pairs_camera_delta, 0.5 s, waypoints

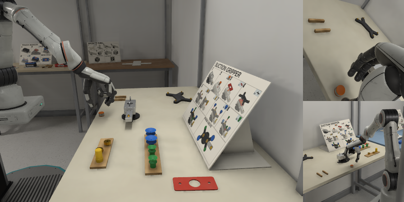R -250 10 1049, 4 94 33, 84 -21 50, 53, tips 21 28 176, 34 102 178, 9 101 178, -14 57 94, -30 55 84. Base. Camera 1253, -2 -95 -31

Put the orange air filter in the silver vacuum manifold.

position x=-1 y=+2 z=+2 grip=-7 thumb thumb_x=+0 thumb_y=+5 thumb_z=+0 index index_x=+0 index_y=-2 index_z=+0 middle middle_x=+0 middle_y=-4 middle_z=+0 ring ring_x=+0 ring_y=+0 ring_z=-1 little little_x=+0 little_y=+0 little_z=+0
